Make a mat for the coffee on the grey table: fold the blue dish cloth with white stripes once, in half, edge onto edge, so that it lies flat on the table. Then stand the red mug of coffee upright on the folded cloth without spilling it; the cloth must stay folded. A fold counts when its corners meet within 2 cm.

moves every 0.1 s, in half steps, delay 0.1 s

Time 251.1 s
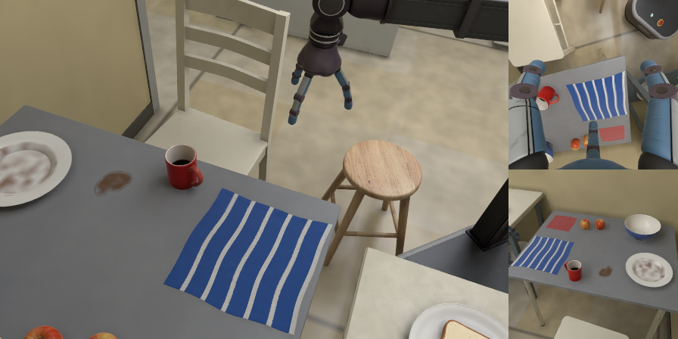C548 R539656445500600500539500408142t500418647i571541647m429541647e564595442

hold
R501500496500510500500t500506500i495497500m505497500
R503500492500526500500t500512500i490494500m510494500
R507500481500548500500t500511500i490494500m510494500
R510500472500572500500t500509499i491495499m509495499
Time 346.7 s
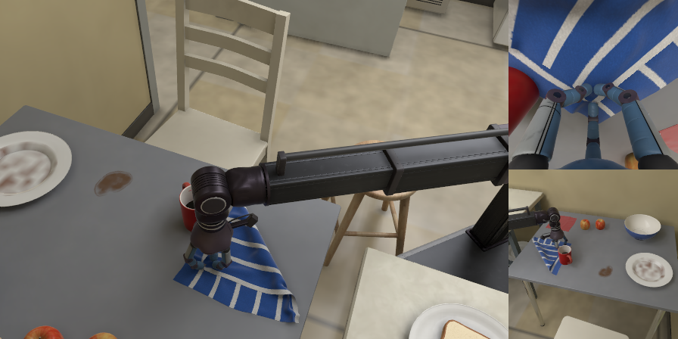C548 R485722381500600500483500401015t500490646i508505647m476514647e510660385

Rt500505500i495497500m504498500
Rt500505500i495497500m504498500
Rt500506499i495497499m504498500
Rt500507499m504498500
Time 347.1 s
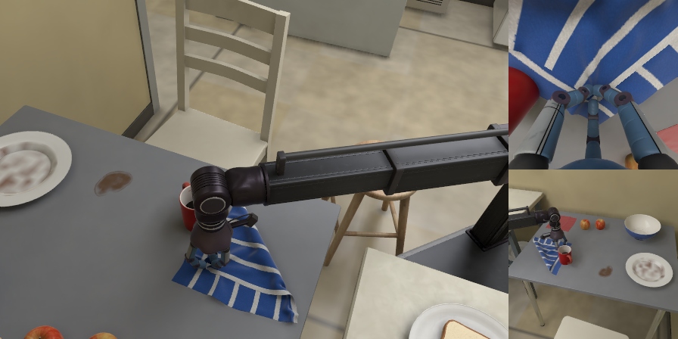C548 R485721381500600500483500401007t500493648i505503648m480511646e509660385

Rm504498500
Rm504497500
R498498498m504497500
R497486496m504497500e500484500
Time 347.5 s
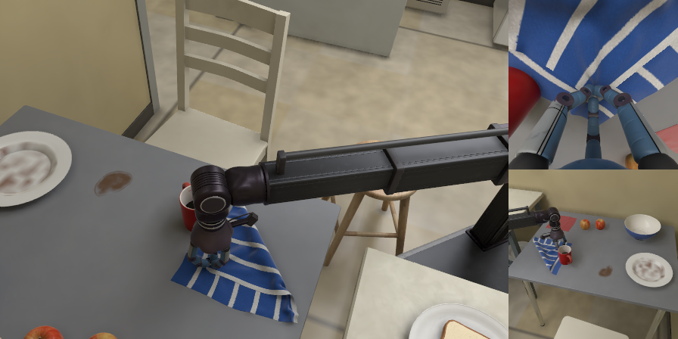C548 R485721381500600500483500402004t500495649i504505649m485509647e509660385

R497472496m504497500e500470500
R500464498m505497500e500464500
R500470500m505497500e502470500
Rm505497500
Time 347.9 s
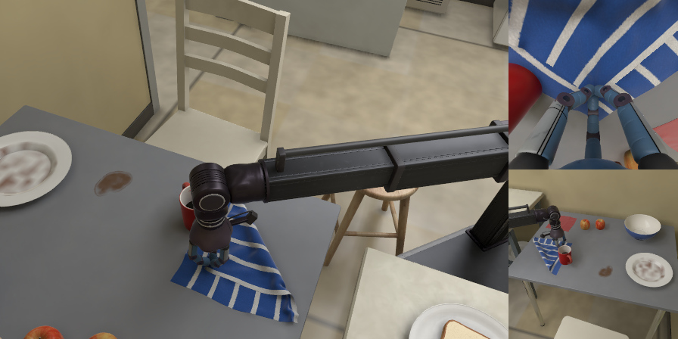C548 R485717380500600500483500401000t500495649i505506649m490506647e509655385

R500494500m506497499
Rm507496499
Rm507496498
Rm508496498
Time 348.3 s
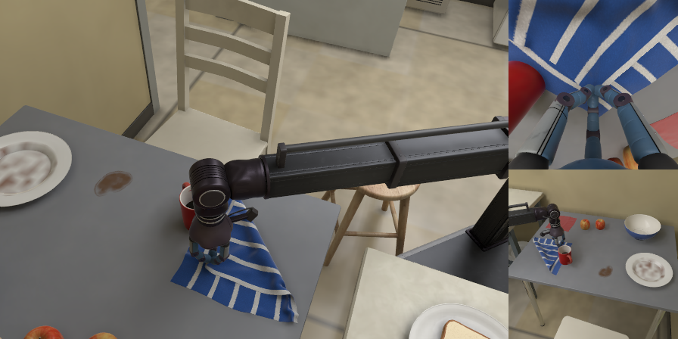C548 R485716380500600500483500401000t500495649i505506649m491505648e509655385

Rt500508496i492492495m508496496
Rt500513493i485489490m514492491
Rt500502497i498497497m504498497
hold
Rt500501498i499497498m503499498
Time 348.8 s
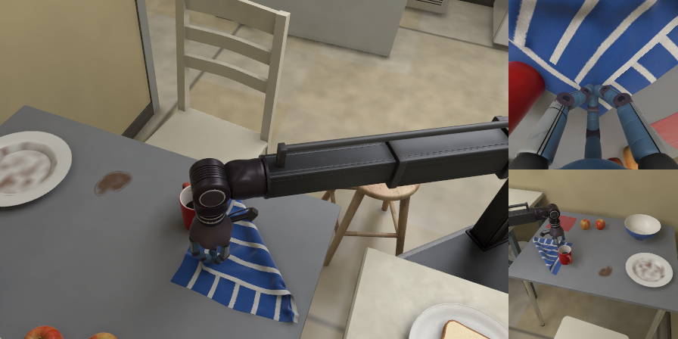C548 R485716380500600500483500402000t500495649i505505649m492504648e509655385

Rt500503498i497497498m505498498
Rt500504497i495496497m506498497
R500494500
R500486500t500505497i494496496m507497496e500486500
R500480500t500506497i493495496m508497496e500480500
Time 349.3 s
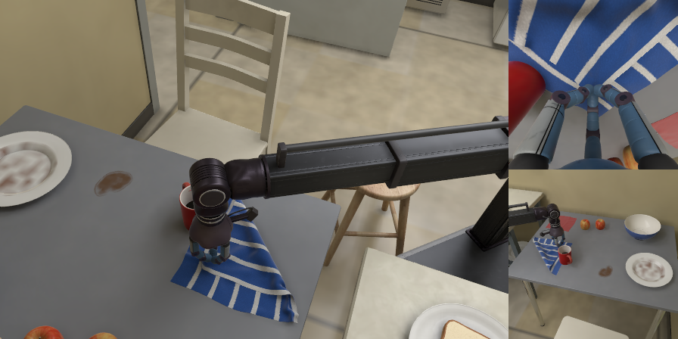C548 R485716380500600500483500402000t500493647i506505648m493503648e509654385

R500482500i494495496e500482500
hold
hold
Rt500505497
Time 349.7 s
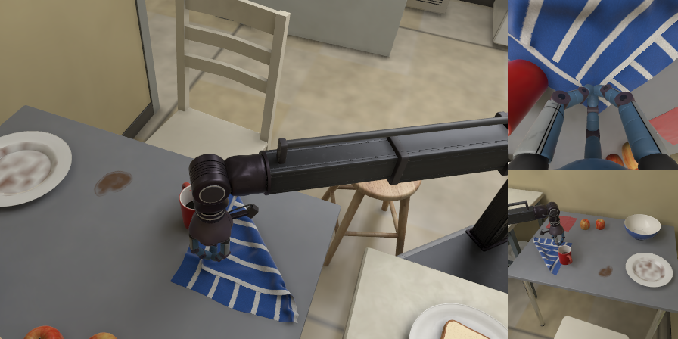C548 R485713380500600500483500401000t500493647i505504648m493503648e509652385

hold
Ri494496496m507498496
hold
Rt500499499i503501500m498503500
Rt500495499i505502500m496504500
Rt500495499
Rt500495500i504502500m496503500
Ri503501500m496502500
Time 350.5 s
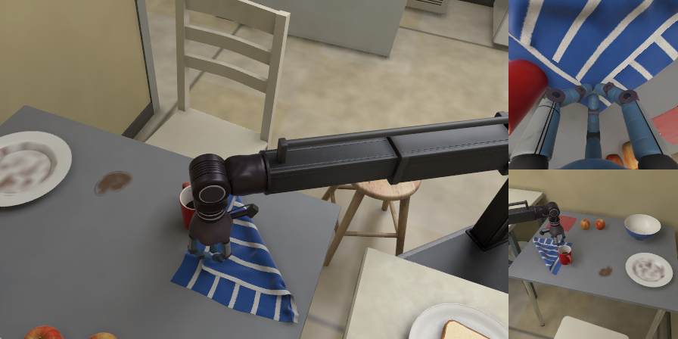C548 R485713380500600500483500401007t500489646i509506647m490507647e509652385

Rm496502500
Ri501500499m496502499
Rm496502499
Rm496502499
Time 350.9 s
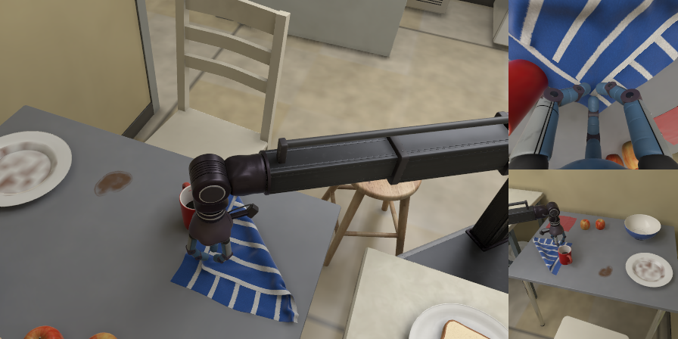C548 R485713380500600500483500401013t500486646i511507647m485509646e509652385

Rm496502499
Rm495502500
Rm495503500
Rm494503501
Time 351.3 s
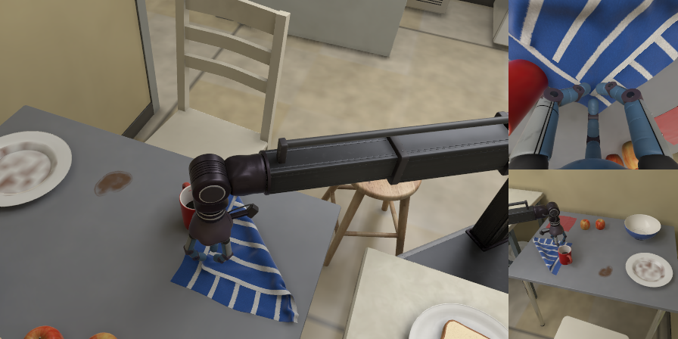C548 R485713380500600500483500401017t500486646i512507646m480512646e509652385

Rm494504501
Rm494504501
Rm494504500
Rm494503500
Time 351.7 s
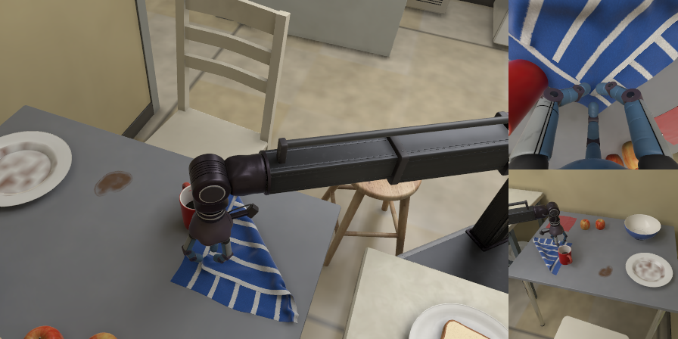C548 R485713380500600500483500401022t500486646i512507646m474515647e509652385

Rm494503500
Rm493504500
Rm493504500
Rm493504500
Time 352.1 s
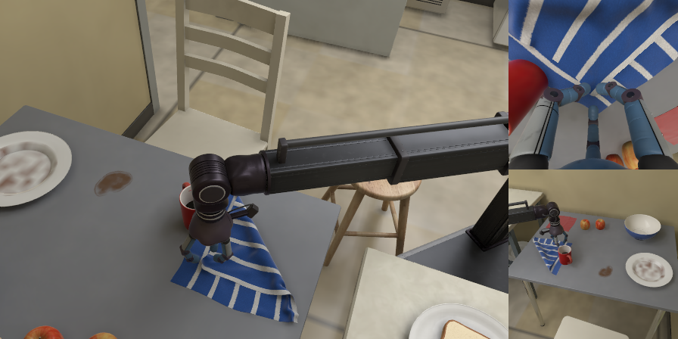C548 R485713380500600500483500401028t500486646i512507646m466519647e509652385

Rm494503500
hold
hold
hold
hold
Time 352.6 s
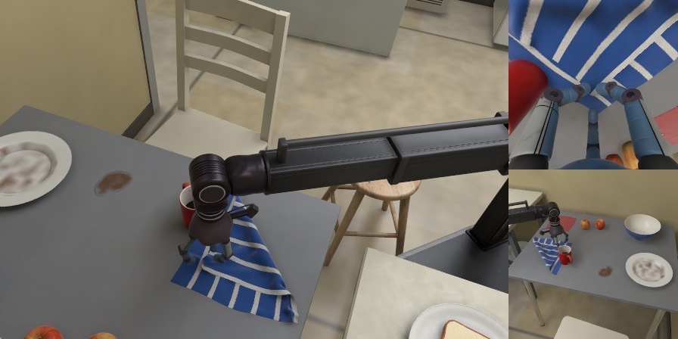C548 R485713380500600500483500401033t500486646i512507646m460523647e509652385

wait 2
R494500497
R487500494
R487500494
hold
R496500499
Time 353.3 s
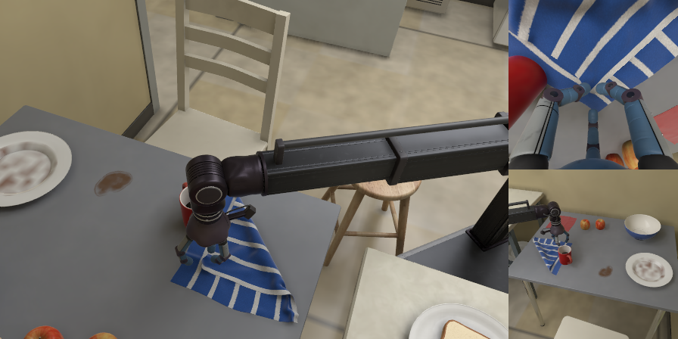C548 R483713380500600500483500401033t500486646i512507646m460523647e508652384

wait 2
R500506500
R500518500e500518500
R500534500e500534500
R500544500e500544500
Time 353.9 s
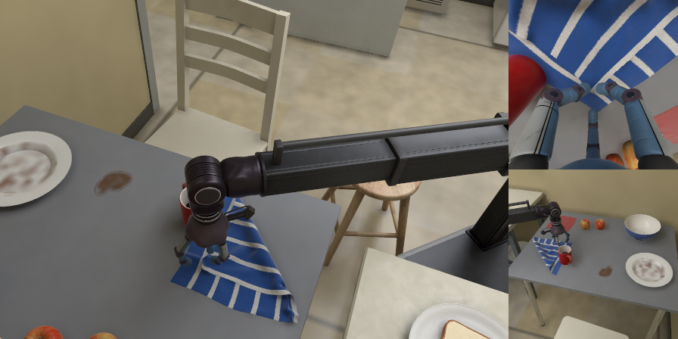C548 R483714380500600500483500401033t500486646i512507646m460523647e507652384

R500544500e500544500
R500530500
hold
hold
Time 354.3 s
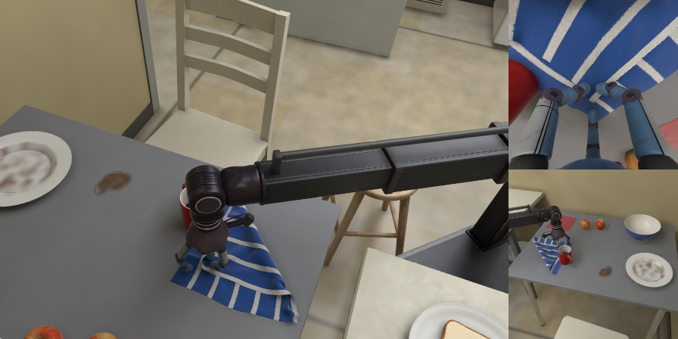C548 R483720380500600500483500401033t500486646i512507646m460523647e507659384

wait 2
Rt500504500i496498500m504498500
hold
Rt500504500i496498500m504498500
Rt500504500i496497500m504498500
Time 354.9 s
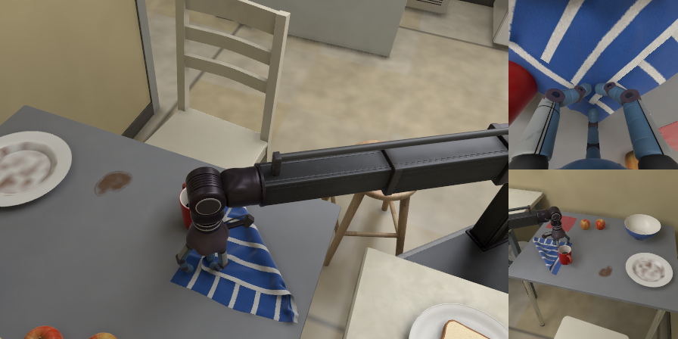C548 R483721380500600500483500401026t500490646i509505647m462521647e507659384

Rt500504500i496497500m504498500
Rt500505500i496497500m504498500
Rt500505500i495497500m504497500
Rt500506499i494496499m504497500
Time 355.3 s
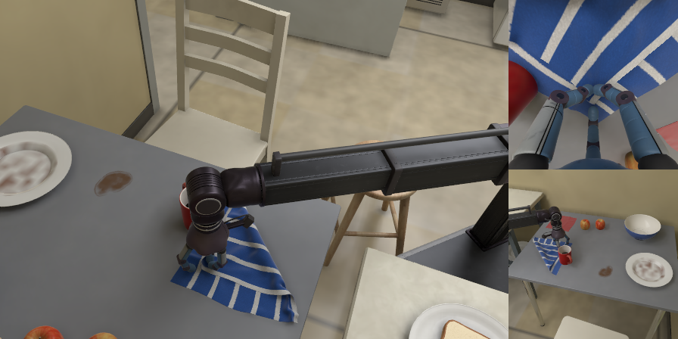C548 R483721380500600500483500401020t500493647i506504648m466520647e507659384

Rt500507499m504497500
Rm505498500
Rm505498500
Rm505498500
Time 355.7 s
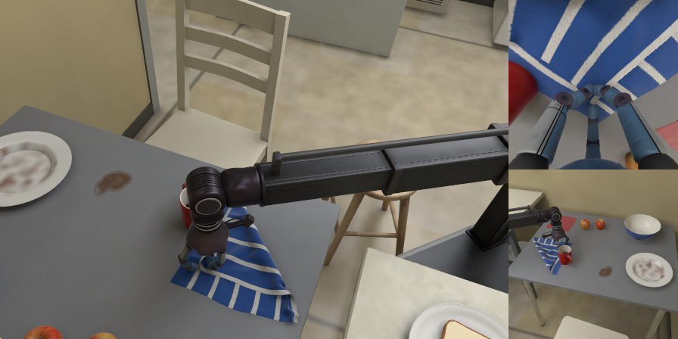C548 R483721380500600500483500401014t500495649i505505649m471516647e507659384

Rm504497500
Rm504497500
Rm504497500
Rm505498500
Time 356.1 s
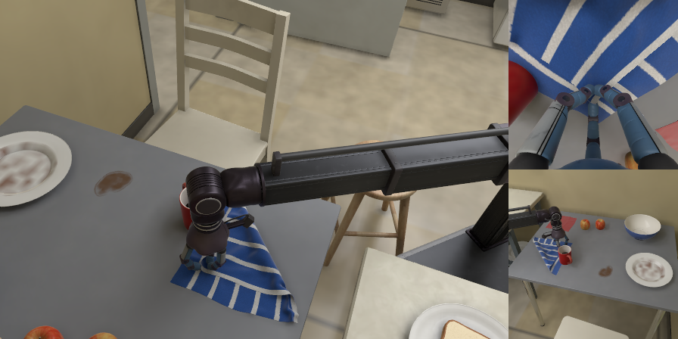C548 R483721380500600500483500401010t500495649i505505649m476514647e507659384

Rm505498500
Rm505498500
Rm504497500
Rm504497500
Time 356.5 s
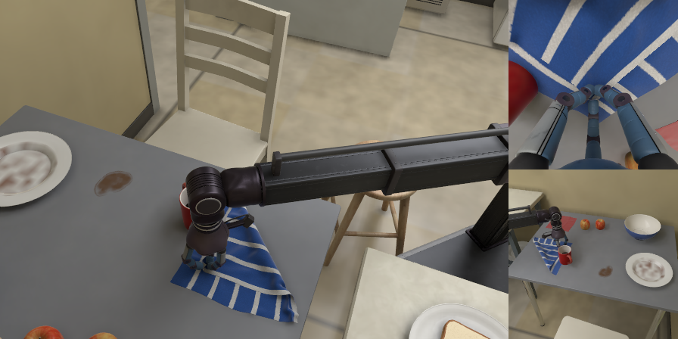C548 R483721380500600500483500401006t500495649i505505649m481511647e507659384

Rm505497500
Rm505497500
Rm505497500
Rm505497500
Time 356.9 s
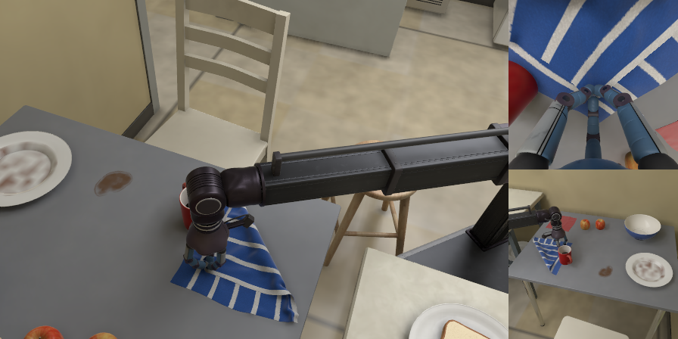C548 R483721380500600500483500401002t500495649i505505649m487508647e507659384

Rm505497499
Rm506497499
Rm506497499
Rt500506497m503499499
Rt500511494i488491492m509495494
Rt500516491i482487487m515491490
Rt500518489i478486484m519489487
Rm519489488
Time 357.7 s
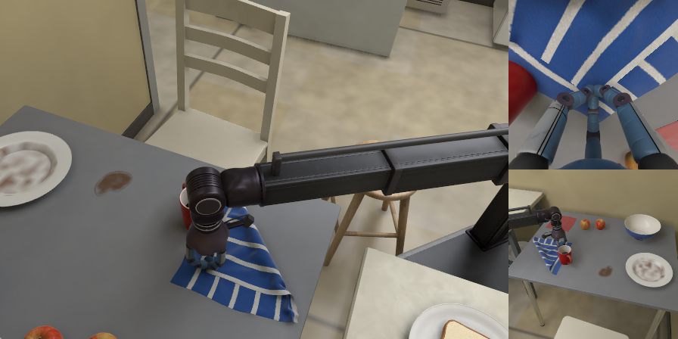C548 R483721380500600500483500401000t500496648i504505649m490506647e507659384

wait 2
R500496500
R500484500e500484500
R500468500e500468500
R500460500e500460500
R500464500e500464500
hold
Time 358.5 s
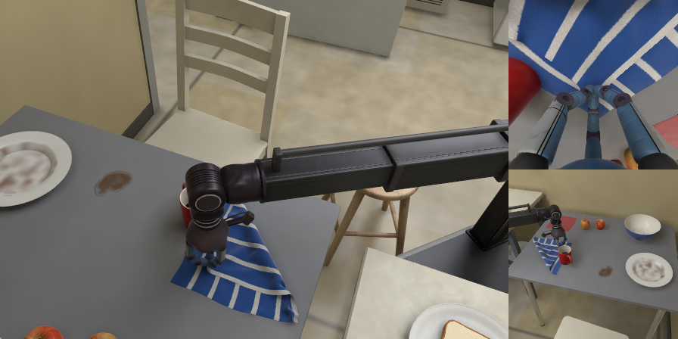C548 R483717380500600500483500401000t500496648i504505649m490506647e507656384

hold
hold
hold
R502500502495500511500
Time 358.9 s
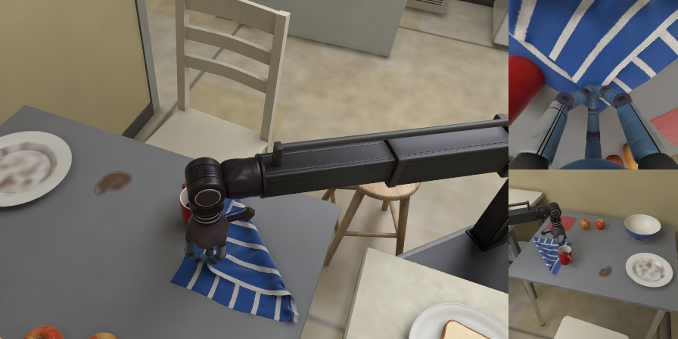C548 R483715380500600500483500401000t500496648i504505649m490506647e507653384

R504498501491500521500t500521488i475483481m522487485
R513492506485500536500t500522487i474483480m523487484
R521482509479500549500i474482479
R532470514476500558500
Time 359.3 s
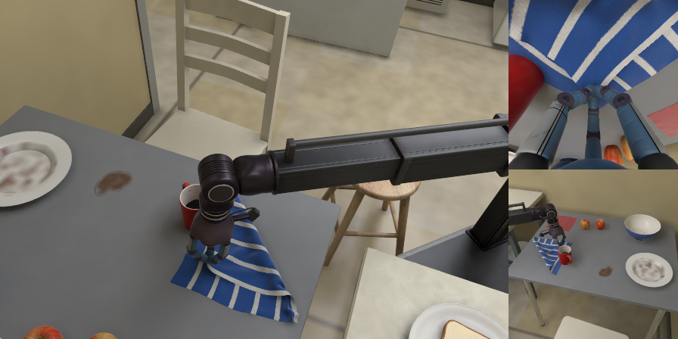C548 R484714380485599493483491402000t500496648i504505649m490506647e518653389

R543456516474500562500
R553444521473500564500
R562436526474500562500
R569430531476500558500
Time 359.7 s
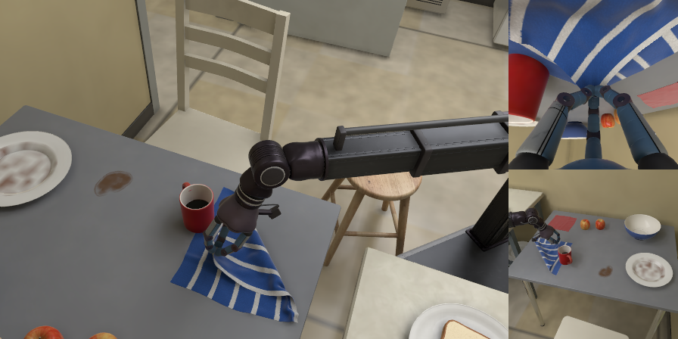C548 R489707382457588481489474404000t500496648i504506649m491506647e537653396

R573428530477500554500
R575430532480500547500
R579434533482502543500t500521486m523486483
R582442535485502536500
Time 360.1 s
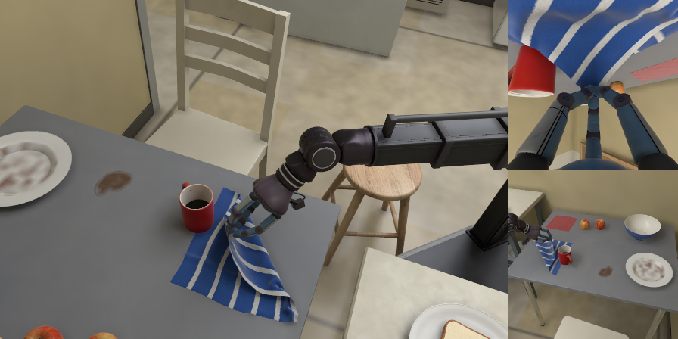C548 R500696387434570472498461408000t500496648i504506649m490506647e562653406

R586450537488500530500
R590464540491500521500m523487484
R594478539
R596494539499500504500
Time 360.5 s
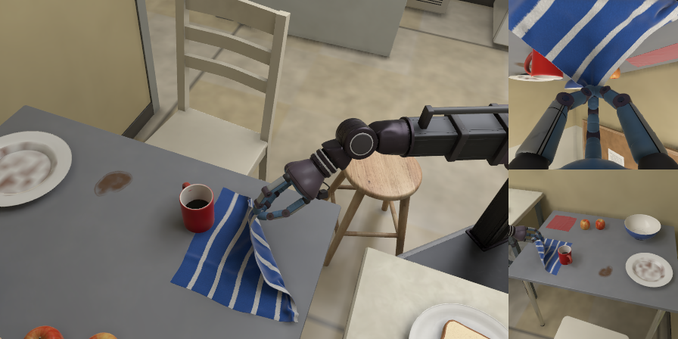C548 R513688392424557468504455411000t500496648i503506649m490506647e582653413

R596506539502500498500
R594518539505500489500
R592528538506500485500
R588540538509500479500
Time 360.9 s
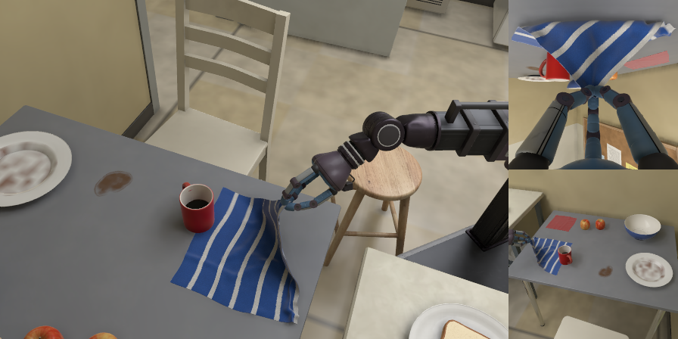C548 R528689399425559468503456410000t500496648i503506649m490506647e598653418

R584548535512500472500
R579558531515500464500
R571564531518500457500
R560570526521500449500
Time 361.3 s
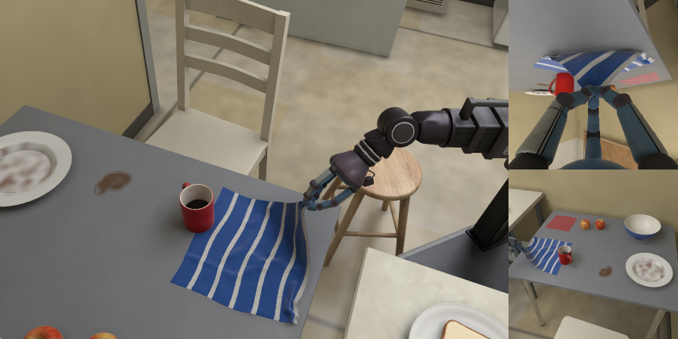C548 R543698405437573473496463407000t500496648i503506649m490506647e606653421

R549572521524500442500
R534570515526500438500
R521560509527502436500t500521487
R509550505527502436500
